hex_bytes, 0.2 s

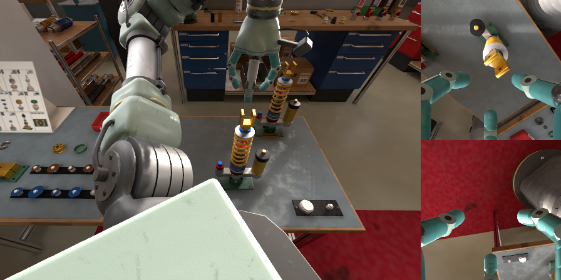R 452 240 -256, 0 100 0, -75 0 66, 73, tips 0 -44 146, 39 22 146, -38 22 146. L 95 229 379, 1 100 -1, -22 -1 -97, 58, tips 0 37 146, 32 -18 146, -32 -19 147. Base. Head 61 48. Camera 1371, 0 74 67, 100 0 0

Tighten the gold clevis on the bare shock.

8008008008008008007CC8008008008008008008008008007BD77684A80B7E36BD95C800800800800800800800800800800800800800800
